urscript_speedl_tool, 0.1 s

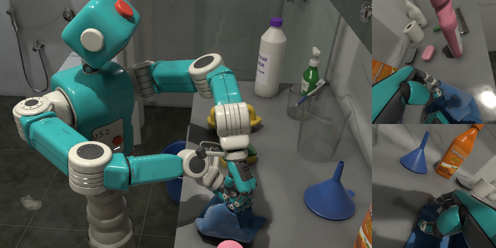R 129 625 577, 31 91 26, 83 -13 -55, 20, tips 10 10 82, 10 50 83, 4 29 49, -7 26 43, -14 26 39. L 85 530 485, -32 95 -3, -63 -19 75, 0, tips 8 -26 81, 11 -36 82, 4 -30 42, -6 -28 37, -14 -28 34. Camera 654, 0 58 82, 100 -1 0

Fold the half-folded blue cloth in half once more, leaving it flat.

speedl(in_tool([0.012, -0.083, -0.047, -0.05, 0.05, 0.08]), a=5) # right
rq_move(182) # right
set_thumb([0.008, 0.011, 0.000]) # right
set_index([0.000, 0.000, 0.000]) # right
set_middle([0.000, 0.000, 0.000]) # right
set_ring([0.000, 0.000, 0.000]) # right
set_little([0.000, 0.000, 0.000]) # right
speedl(in_tool([0.005, 0.002, 0.000, 0.00, 0.00, 0.00]), a=5) # left
rq_move(255) # left
set_thumb([0.000, 0.000, 0.000]) # left
set_index([0.000, 0.000, 0.000]) # left
set_middle([0.000, 0.000, 0.000]) # left
set_ring([0.000, 0.000, 0.000]) # left
set_little([0.000, 0.000, 0.000]) # left
